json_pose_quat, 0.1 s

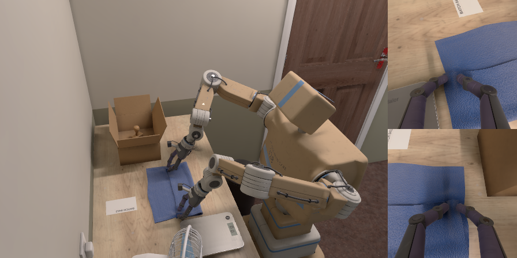R 512 -265 23, 54 -3 -84, -6 -100 0, 14, tips 0 -15 146, 0 15 147. L 517 4 21, 52 -12 -85, -23 -97 0, 16, tips 0 16 146, 0 -17 146. Camera 672 838 1071, -20 -78 -59, -97 23 1
{"right": {"position": [0.512, -0.265, 0.023], "rotation": [0.007, 0.960, -0.027, 0.279], "gripper": 0.014, "thumb": [0.000, -0.015, 0.146], "index": [0.000, 0.015, 0.147]}, "left": {"position": [0.517, 0.004, 0.021], "rotation": [0.030, 0.955, -0.109, 0.276], "gripper": 0.016, "thumb": [0.000, 0.016, 0.146], "index": [0.000, -0.017, 0.146]}}

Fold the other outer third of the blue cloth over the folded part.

{"right": {"position": [0.513, -0.261, 0.022], "gripper": 0.005, "thumb": [0.000, -0.010, 0.146], "index": [0.000, 0.010, 0.147]}, "left": {"position": [0.515, 0.000, 0.021], "gripper": 0.009, "thumb": [0.000, 0.012, 0.146], "index": [0.000, -0.013, 0.146]}}
